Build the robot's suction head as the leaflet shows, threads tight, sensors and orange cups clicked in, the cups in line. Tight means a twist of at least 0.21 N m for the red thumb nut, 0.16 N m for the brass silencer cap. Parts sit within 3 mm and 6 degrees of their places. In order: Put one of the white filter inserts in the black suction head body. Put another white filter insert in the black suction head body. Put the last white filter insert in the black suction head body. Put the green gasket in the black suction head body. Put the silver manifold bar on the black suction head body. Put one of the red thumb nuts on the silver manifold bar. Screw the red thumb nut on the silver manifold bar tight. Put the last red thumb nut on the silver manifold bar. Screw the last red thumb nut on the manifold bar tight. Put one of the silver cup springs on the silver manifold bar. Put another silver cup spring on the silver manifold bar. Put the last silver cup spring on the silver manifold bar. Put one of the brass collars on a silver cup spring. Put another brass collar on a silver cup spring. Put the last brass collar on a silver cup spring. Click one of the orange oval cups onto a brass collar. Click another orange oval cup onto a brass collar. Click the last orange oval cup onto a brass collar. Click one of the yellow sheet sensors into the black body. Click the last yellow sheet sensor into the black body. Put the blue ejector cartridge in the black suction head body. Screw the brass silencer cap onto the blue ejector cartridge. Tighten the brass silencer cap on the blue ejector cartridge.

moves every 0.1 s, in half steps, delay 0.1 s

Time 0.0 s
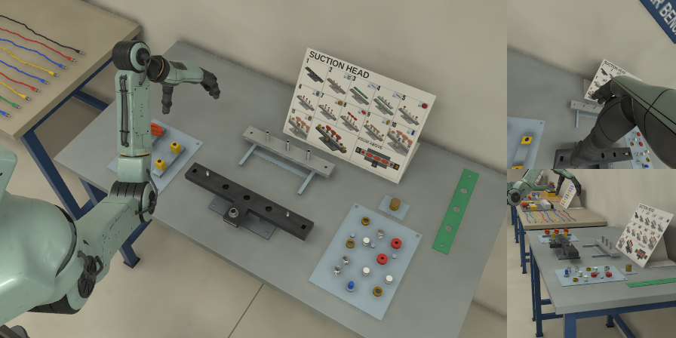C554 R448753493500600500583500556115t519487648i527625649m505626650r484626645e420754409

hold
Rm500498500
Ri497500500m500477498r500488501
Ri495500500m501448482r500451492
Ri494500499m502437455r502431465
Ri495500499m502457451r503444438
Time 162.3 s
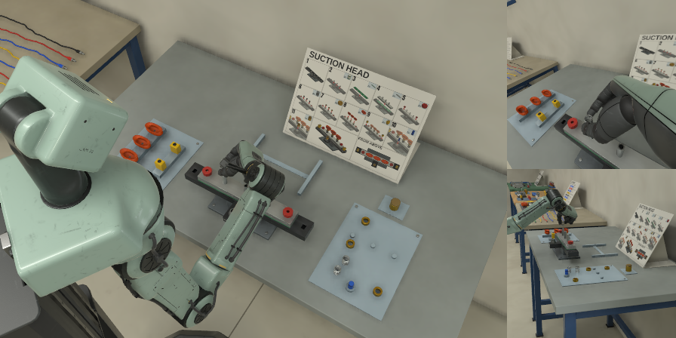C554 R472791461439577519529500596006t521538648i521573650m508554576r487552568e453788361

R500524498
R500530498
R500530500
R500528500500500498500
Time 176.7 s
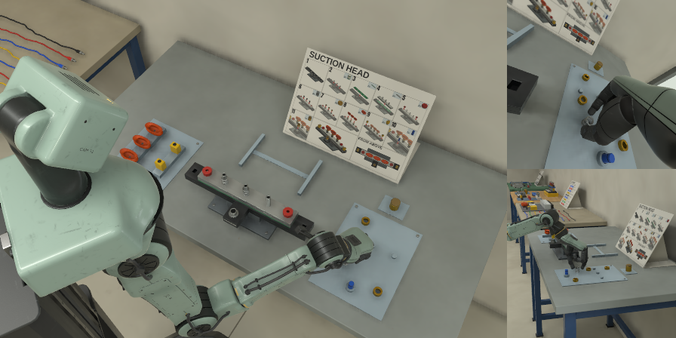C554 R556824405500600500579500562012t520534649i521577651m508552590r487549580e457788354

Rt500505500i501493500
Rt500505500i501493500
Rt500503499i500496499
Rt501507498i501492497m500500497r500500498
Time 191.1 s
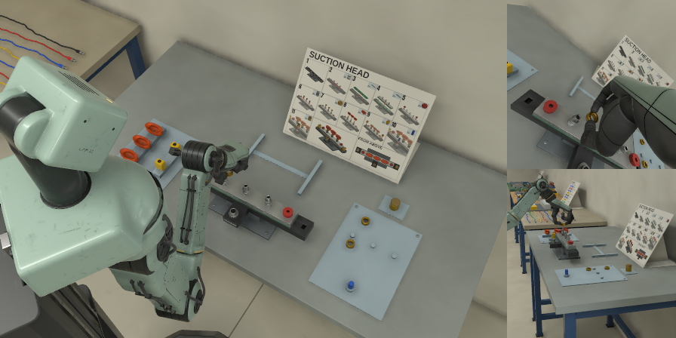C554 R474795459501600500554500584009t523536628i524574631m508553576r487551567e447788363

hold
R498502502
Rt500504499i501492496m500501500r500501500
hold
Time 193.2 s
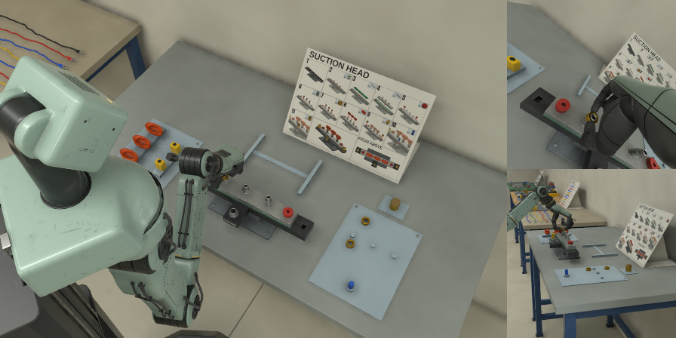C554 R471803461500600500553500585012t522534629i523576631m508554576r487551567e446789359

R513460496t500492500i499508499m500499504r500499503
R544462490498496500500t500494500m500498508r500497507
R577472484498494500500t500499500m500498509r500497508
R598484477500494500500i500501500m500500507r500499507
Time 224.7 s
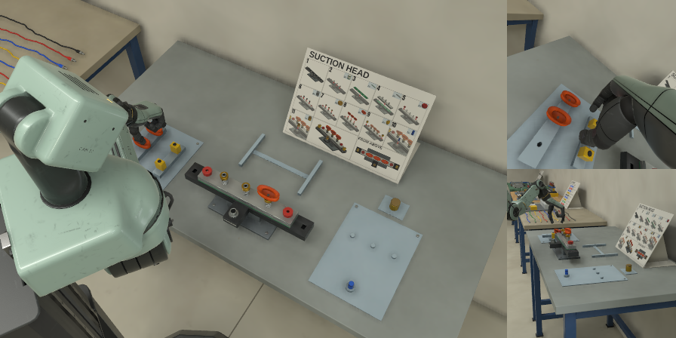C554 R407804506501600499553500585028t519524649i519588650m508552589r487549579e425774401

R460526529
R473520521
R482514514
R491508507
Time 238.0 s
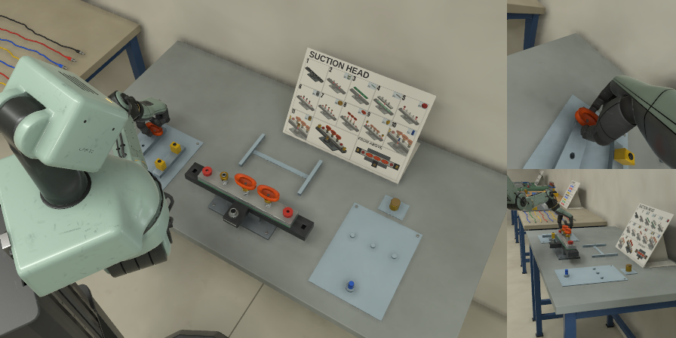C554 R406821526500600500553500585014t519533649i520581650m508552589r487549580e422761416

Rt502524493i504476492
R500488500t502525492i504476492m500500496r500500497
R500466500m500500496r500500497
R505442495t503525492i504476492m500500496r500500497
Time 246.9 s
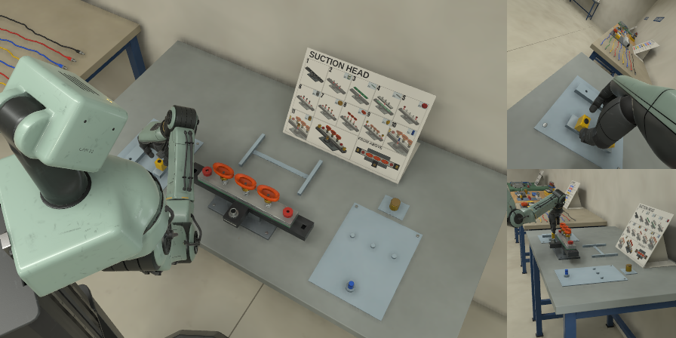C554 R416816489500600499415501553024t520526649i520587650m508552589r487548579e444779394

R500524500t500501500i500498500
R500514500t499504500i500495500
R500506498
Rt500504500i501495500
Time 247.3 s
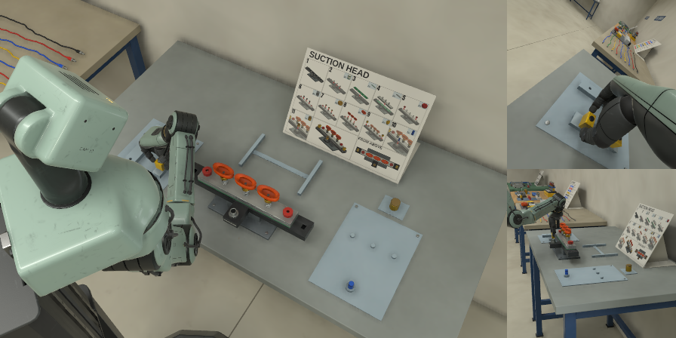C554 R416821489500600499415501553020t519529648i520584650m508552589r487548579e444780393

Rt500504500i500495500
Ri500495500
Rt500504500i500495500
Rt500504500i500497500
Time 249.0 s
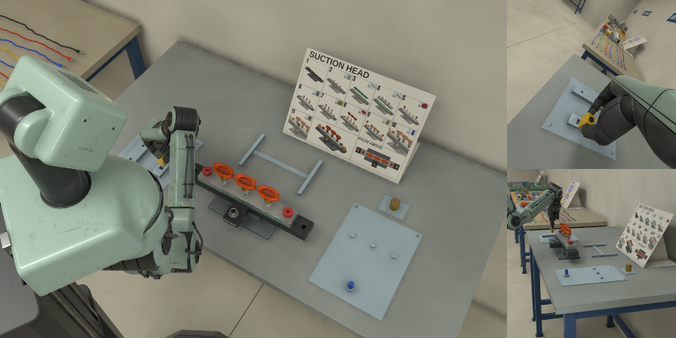C554 R421804482500600501423500564010t519535648i521576650m508552577r487550569e446782387

R571468425498534500500m500502499r500502499
R573474425498534500500
R573478425498534498500
R575480425498534498500
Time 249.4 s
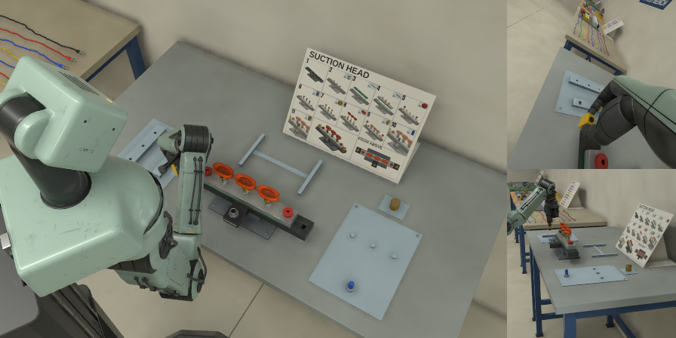C554 R437797465499600501443499582011t519535648i521576650m508554576r487552568e448787372

R579482426496534499500
R580486428496536499500
R582488430498536498500
R586490433498534498500
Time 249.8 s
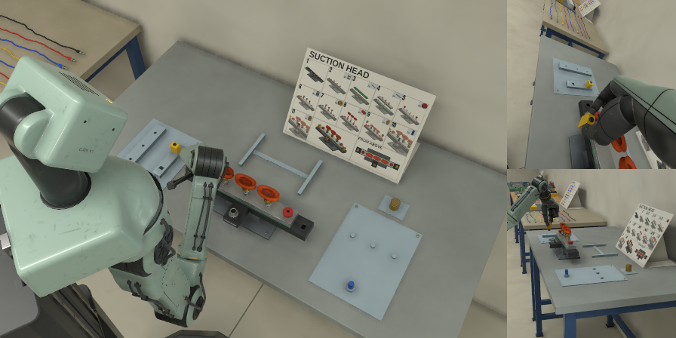C554 R456792447499600501470499595011t519535648i521576650m508554576r487552568e447789355

R588490433496534499500
R589492437496534497500
R591496441498536498500
R594498446498536498500
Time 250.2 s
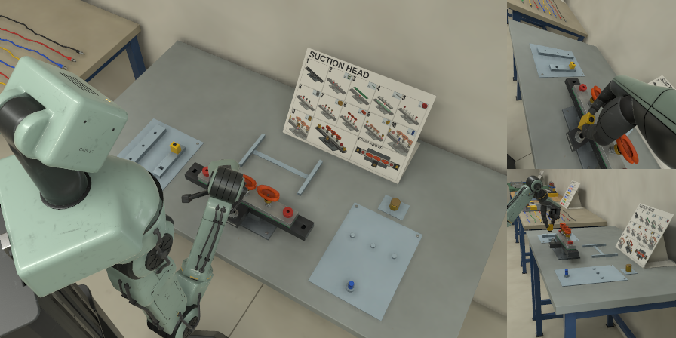C554 R473790435499600501492499600011t519535648i521576650m508554576r487552568e445789351

R597500450496534497500
R602504459496534497500
R605506468498536498500
R606510478498536498500
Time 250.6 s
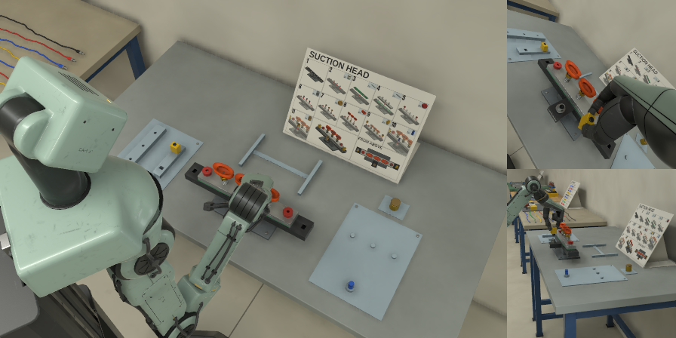C554 R494790424499600501518500598011t519535648i521576650m508554576r487552568e445789351

R606512490498534498500
R600514503498532498500
R589518514498530498500
R566524519498522498500t504524492r500500499
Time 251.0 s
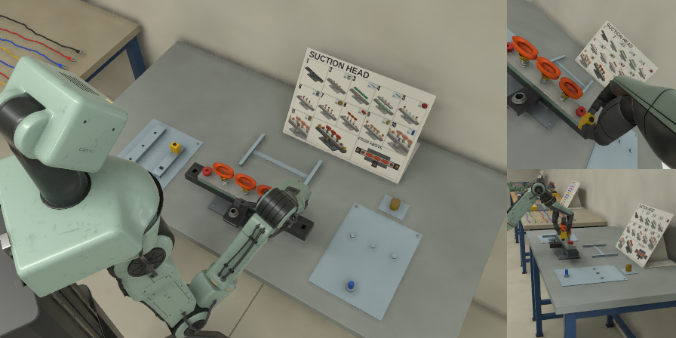C554 R517792422499600500543500590011t519535648i521576650m508554576r487552568e453789355

R542526516498514498500
R521528509
R508528503
R500518500
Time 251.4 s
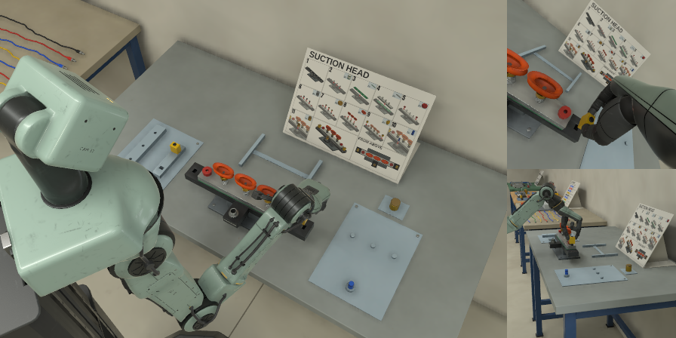C554 R527798425499600499553501585011t520535648i521576650m508554576r487552567e456788358

hold
R500500500502500498500
hold
hold
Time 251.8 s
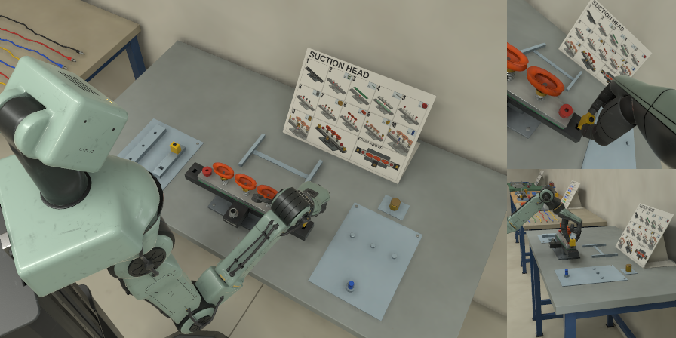C554 R527800425500600500553500585011t520535648i521576650m508554576r487552567e454788357

R502508502
R504518503
R502524502
R500522500500502500500
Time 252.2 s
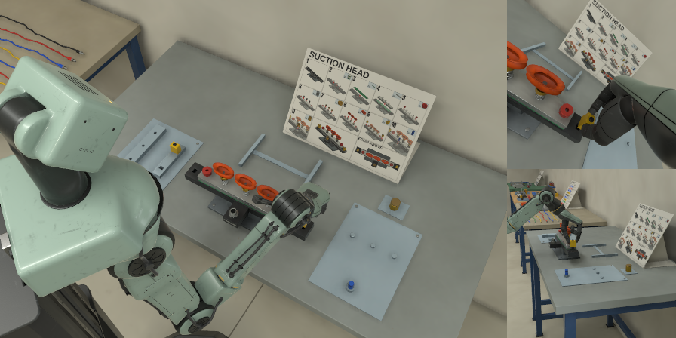C554 R527802426500600500553500585011t520535648i521576650m508554576r487552567e454789356

R500520500
R498520500
R500518500
R500514500
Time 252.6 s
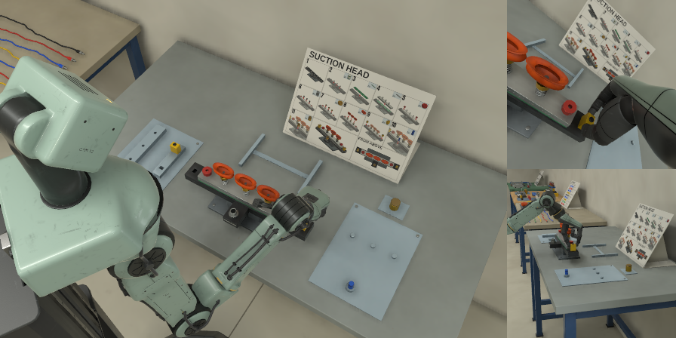C554 R527807426500600500554500584011t520535648i521576650m508554576r487552567e452789355

hold
hold
R504504501
R502498500
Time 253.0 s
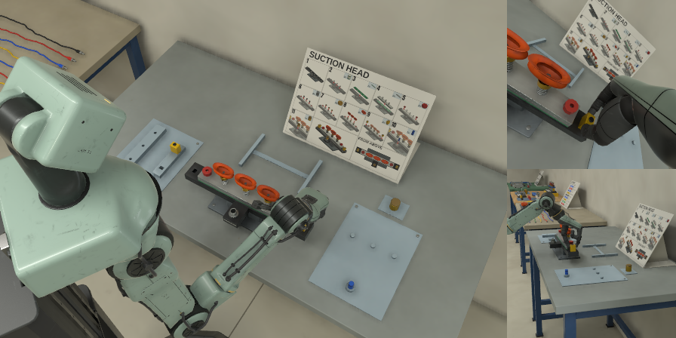C554 R527807426501600501554499584011t520534648i521575650m508554576r487552567e451789354

R502498500
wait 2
Rt502513497i502488497
R502500500t500499500i500499500
Ri500501500
R502502500
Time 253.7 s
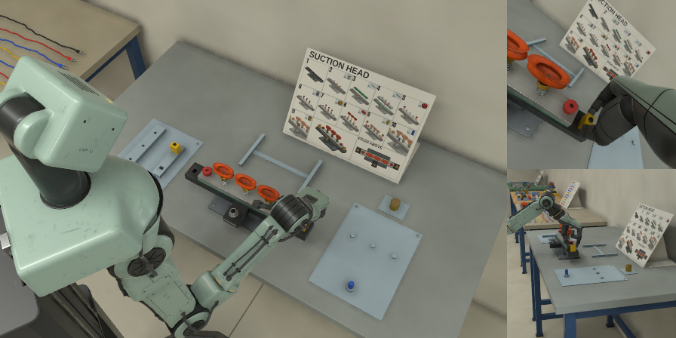C554 R527807426500600500554500584014t520532649i521576650m508554576r487552567e451789355

Rt500500499i500501500
hold
Rt500496500i499505500m500500501r500500501
R500496500t499494501i499507500m500501504r500498506
R500478500i499506500m500498508
R498454502500498500500t499500500i500502500m499500507r500499506
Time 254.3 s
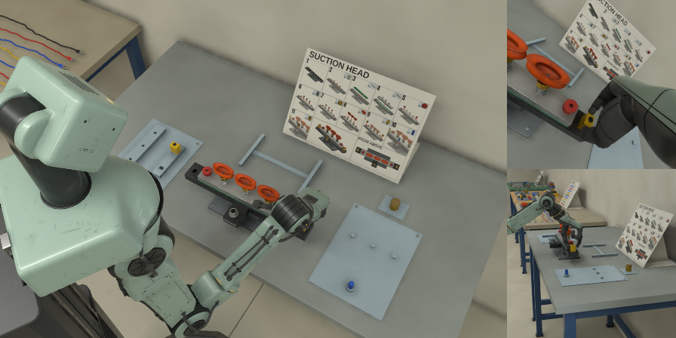C554 R527807426500600500554500584021t520528648i520581650m508555577r487551569e451789355

R487434510498488500500t500499500i500503500m499499507r500499506
R473424523498476500500m500498505r500499506
R454430540500470502500t500499500m500499505r500499504
R439440552500468502500
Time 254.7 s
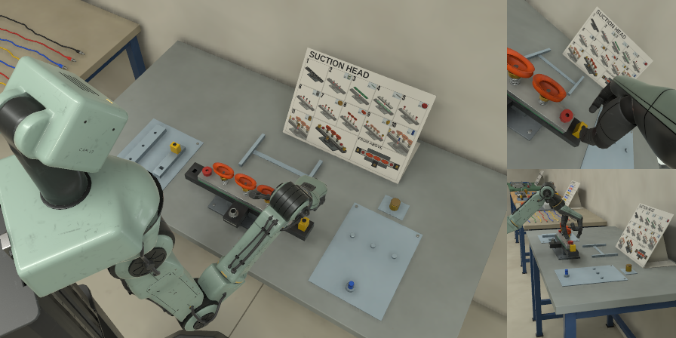C554 R524794428501600500546500589024t520526649i520586650m508552587r487549578e458788359

R427452561500466502500
R423462564500466502500
R421472566500466502500
R418478568500466502500
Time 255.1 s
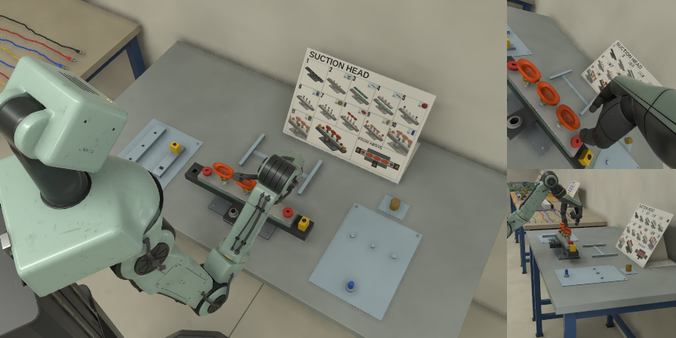C554 R509783441501600500523500597025t519526649i520587650m508552589r487549579e463786368

R418484570500466502500
R418490570502466502500
R418496570502466502500
R416500569500466502500
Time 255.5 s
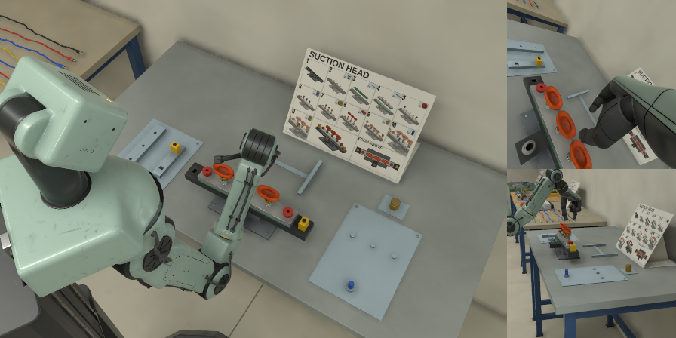C554 R491779456501600499497501600025t519526649i520587650m508552589r487549579e463784377

R416504569500466502500
R418508570502466502500
R418512568502466502500
R418516568502466502500
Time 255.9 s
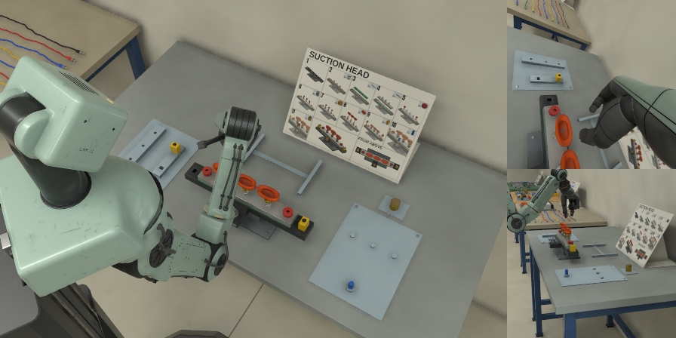C554 R473780471501600499472501596025t519526649i520587650m508552589r487549579e461781387

R418522568502468502500
R419526566502468502500
R421532566502466502500
R423538564502466502500
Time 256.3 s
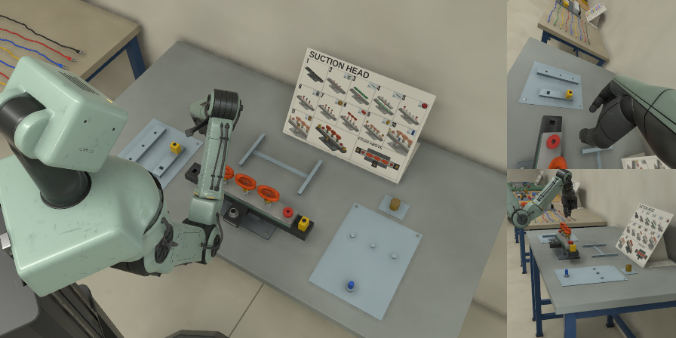C554 R455784485501600499449502586025t519526649i520587650m508552589r487549579e457777396

R425544563502468502500
R428552559504468501500
R437556552504470501500
R446558543502472502500
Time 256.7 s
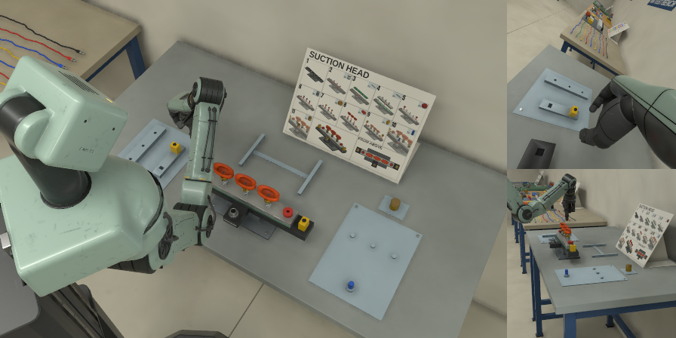C554 R439793499501600499429501570025t519526649i520587650m508552589r487549579e452773405

R459554533502476502500
R472548525502482500500
R480540515502488500500
R487528508502492500500
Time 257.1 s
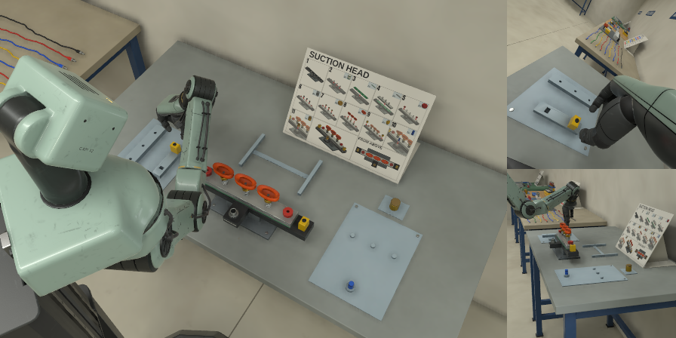C554 R429805507501600499417501556025t519526649i520587650m508552589r487549579e450768412

R496516503
hold
hold
R500500500
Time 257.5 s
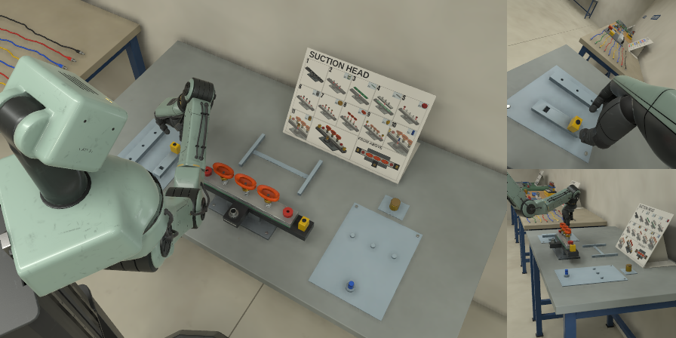C554 R428809508501600500415501553025t519526649i520587650m508552589r487549579e449768413

hold
hold
R498500500
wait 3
R497516494
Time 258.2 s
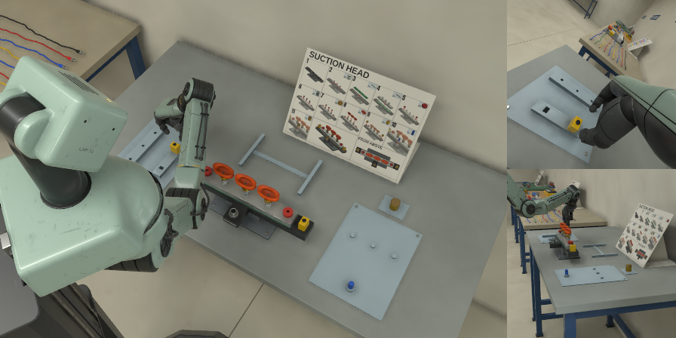C554 R427809508501600500415501553025t519526649i520587650m508552589r487549579e449768412

R494534487
R494542487
R497538492
R499530496
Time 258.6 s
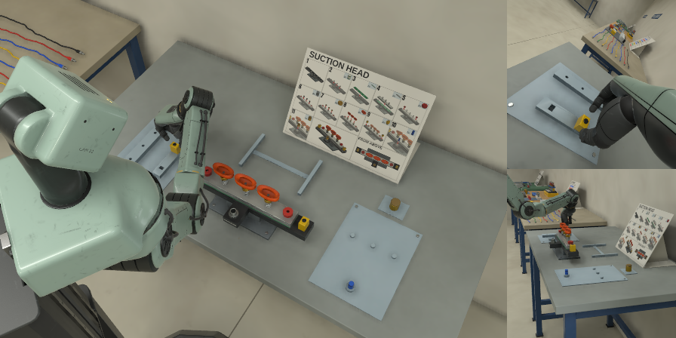C554 R426816506501600500415501553025t519526649i520587650m508552589r487549579e449770410

R500522498t500502500i500498500
R500512500t500506500i500495500
R500506500i500495500
Rt500505500i500494500
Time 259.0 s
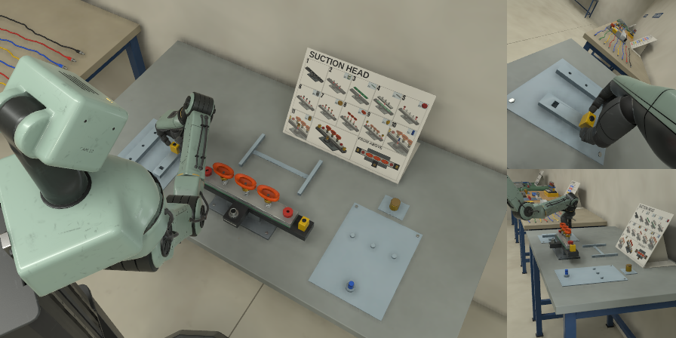C554 R426821506501600500415501553020t520529649i520584650m508552589r487549579e449770409

Rt500504500i500494500
Rt500504500i501494500
Rt500504500i501494500
Rt500504499i501495499
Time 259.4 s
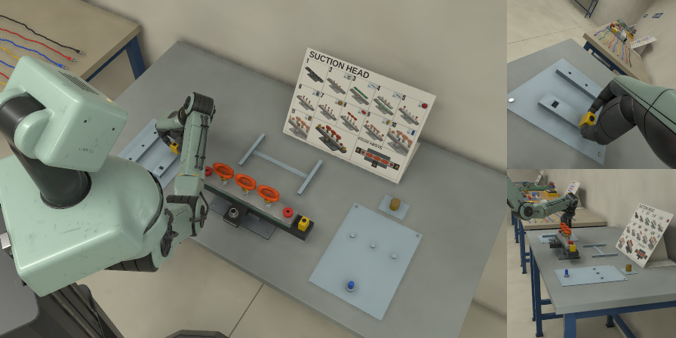C554 R426821506501600500415501553013t520534649i521578651m508552589r487549579e449770409

Rt501513496i502486495m500500497r500500498
Rt502522493i503478492m500500496r500500496
Rt503525491i504476491
Rt502525492m500500496r500500497
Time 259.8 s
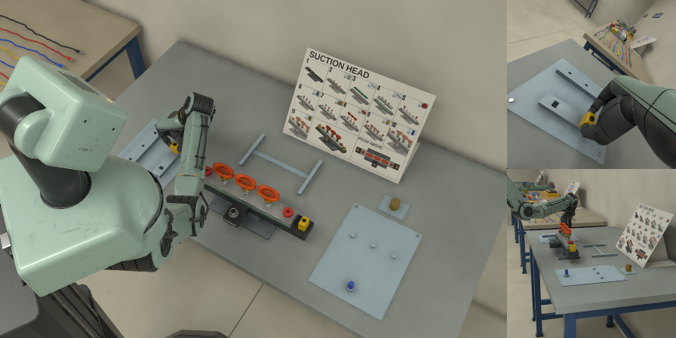C554 R426821506501600500415501553010t520535648i521576650m508553586r487549576e449771409

Rm500500496r500500497
R500496500m500500496r500500497
R500478500t503524492m500500496r500501497
R500458498500502500500m500500496r500501497
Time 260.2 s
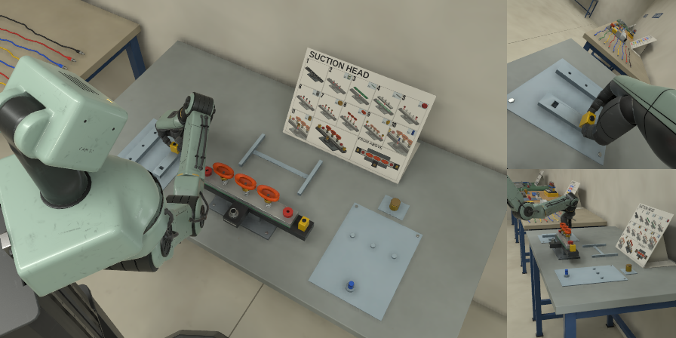C554 R426820506501600500415501553010t519535648i522576650m508553581r487549573e449770409

R503452496500512502500
R503458492500524502500t504524492m500501497r500501497
R508466487500530500500
R508474483500534500500
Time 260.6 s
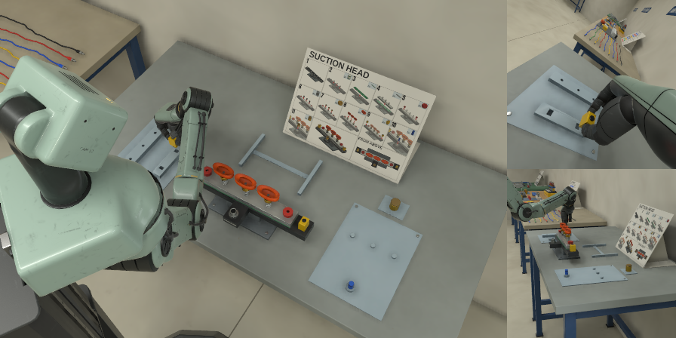C554 R427810505500600500422500563010t520535648i522576650m508553577r487550569e448772407

R511478481500536500500r499501499
R513482480500536500500
R515486478498536500500
R515488476498534498500
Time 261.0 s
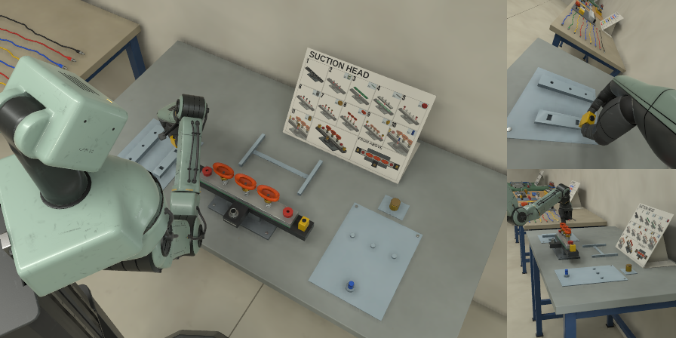C554 R430806500500600500443500582010t520535648i522576650m508554576r486551568e447777399

R515488476500534498500
R515488476500536500500
R515490476500536500500
R515492476500534498500
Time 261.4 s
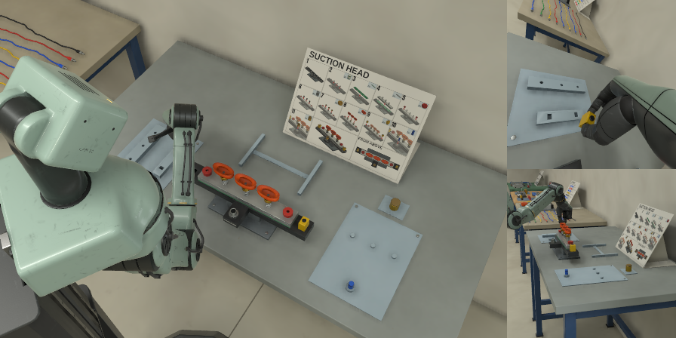C554 R433803495500600500467500595010t520535648i522576650m508554576r486551568e446781391

R516492474498534498500
R516494474498536500500
R515494476500536500500
R516494474500536500500
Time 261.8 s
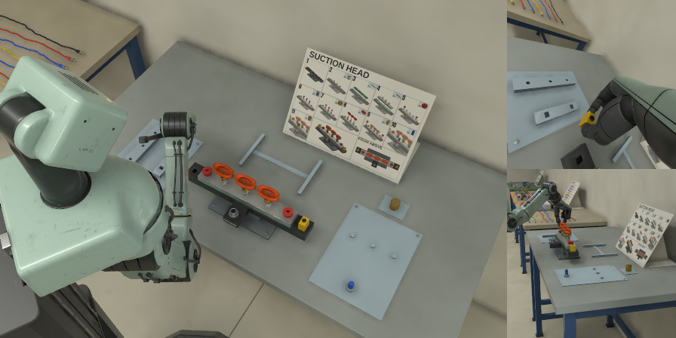C554 R437801489500600500494500600010t520535648i522576650m508554576r486551568e444783384

R516494474500536498500
R516496474498534498500
R515496476498534500500t505524492m500500499
R516498474498536500500
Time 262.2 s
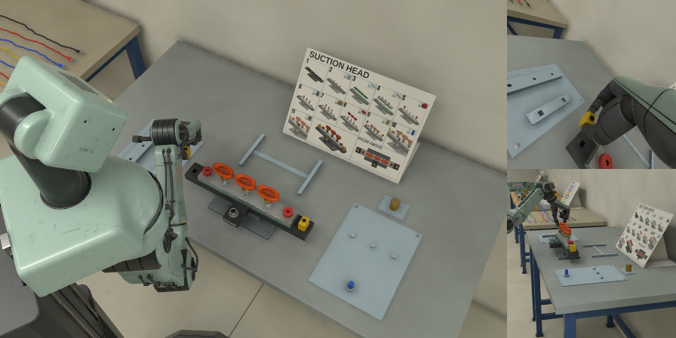C554 R440800484500600500522500598010t520535648i522576650m508554576r486551568e443785379

R518498474500536498500
R518500474500534498500
R513502476498528500500
R511504479498520500500
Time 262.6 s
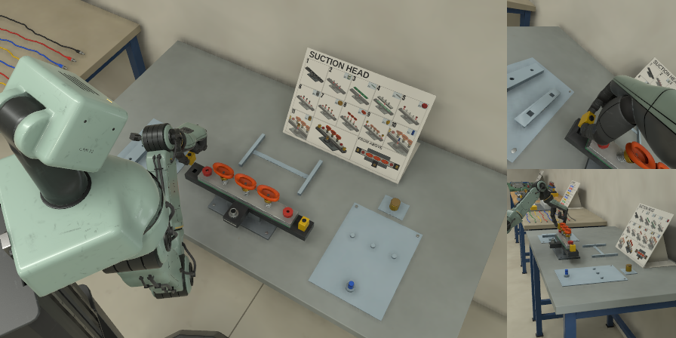C554 R444800478500600501547500588010t522535648i522576650m508554575r486551568e442786375

R508502489498510500500
hold
hold
hold
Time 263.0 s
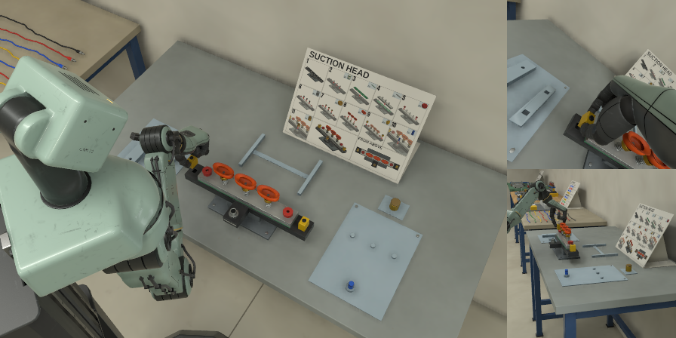C554 R445800476500600500553500585010t522535648i522576650m508554575r486551568e442786374

R502510500
R504520501
R504522501
R502522500
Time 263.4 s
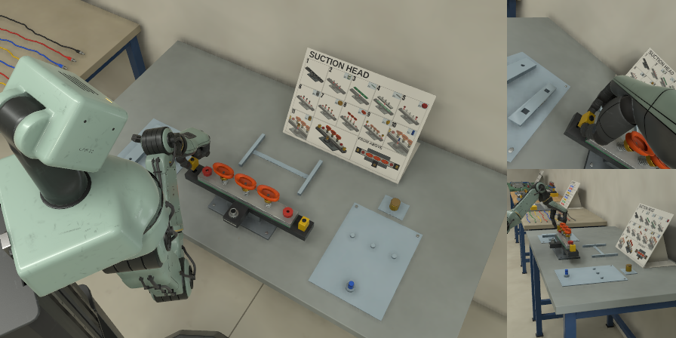C554 R446803476500600499553501585010t522535648i522576650m508554575r486551568e442786373

R500522500
R500522498
R500518498
R500512500502498498500
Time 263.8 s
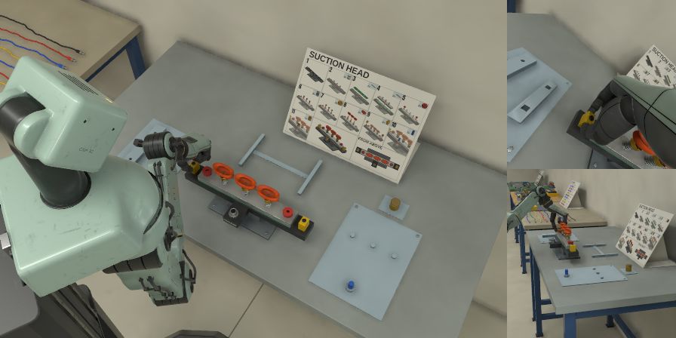C554 R446808476500600499553501585010t522535648i522576650m508554575r486551568e442787371

R500508500
R502506500500500500500t501524492
R502500500
R502496500
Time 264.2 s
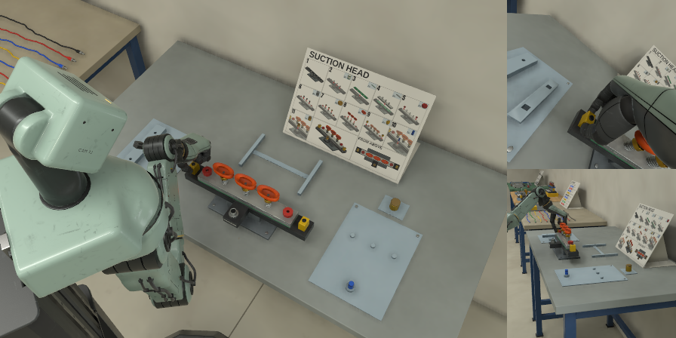C554 R446808476500600500552500585010t522535648i522576650m508554575r486551568e442787370

R502494500
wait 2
R502498500t500513497i501488497
R502502500t499500500i500499500
Rt500499500i500501500
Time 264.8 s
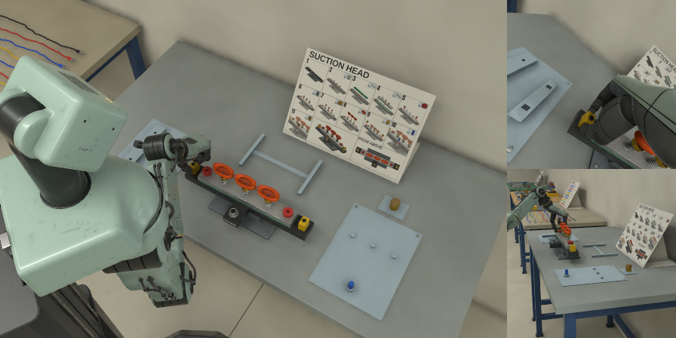C554 R446808476500600500552500585011t522535649i521576650m508554575r486551568e442787370

hold
Ri500501500
Rt500500499
Rt500496500i500505500m500500501r500500501
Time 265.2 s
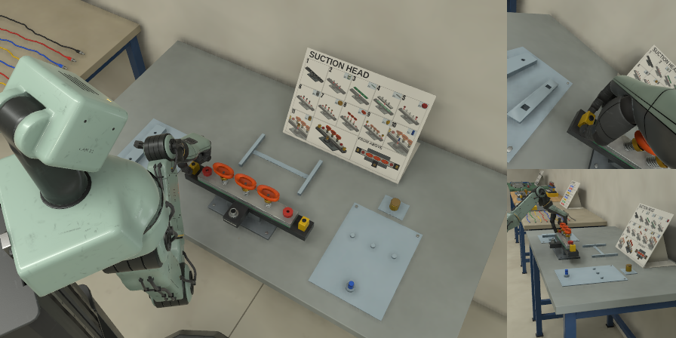C554 R446809476500600500552500585014t522532648i522578650m508554575r486551568e442787370

R500496500t499494500i499506500m500499506r500498505
R500476500t498495500m500498509r501499506
R500452500t498502500i499497500m500499512r501498510
R507430493500502500500t498505500
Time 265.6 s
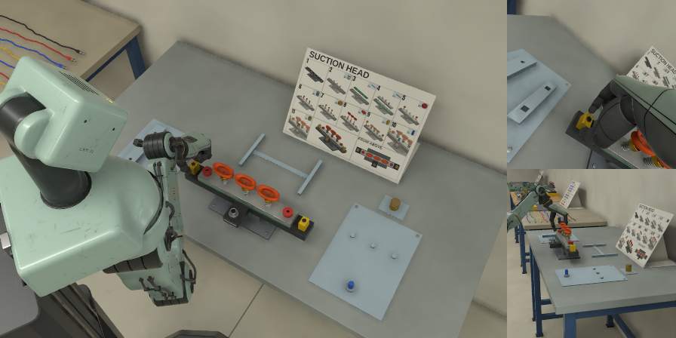C554 R446805476500600500552500585021t521527648i521584650m508552583r486550573e442787371

R518418484498506500500i500496500r500499505
R538418469498508500500t500501500i500497499
R557428453498510500500t501508499i501490498m500500498r500500498
R570446441500510500500t500502500i500499500m500501500r499500500
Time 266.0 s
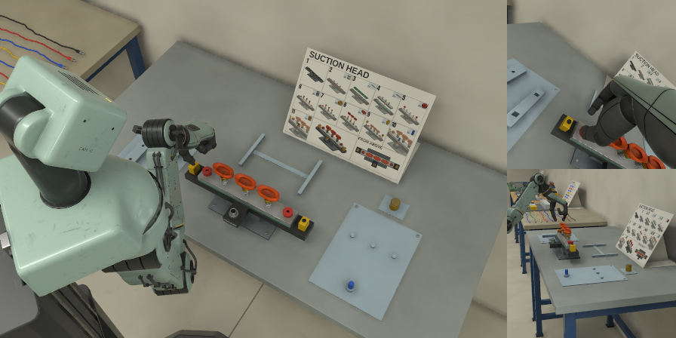C554 R452788471500600500556500583014t520532648i521578650m508552589r487548580e443786377

R579462434498508500500t500503499i500497499r500500499
R584476431498508500500t499498501i499505501r500500501
R584486431498508500500m500500501
R584494431498510500500
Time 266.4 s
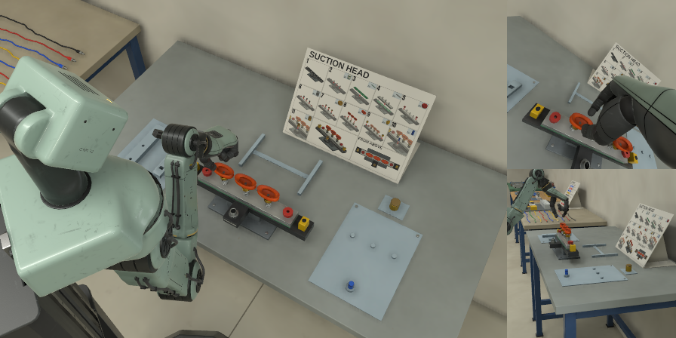C554 R470780457500600501561500579011t520535648i521577650m508553589r486548579e447786374

R584500429498510500500
R584506429498508498500
R584508431498508498500
R582512430498510498500
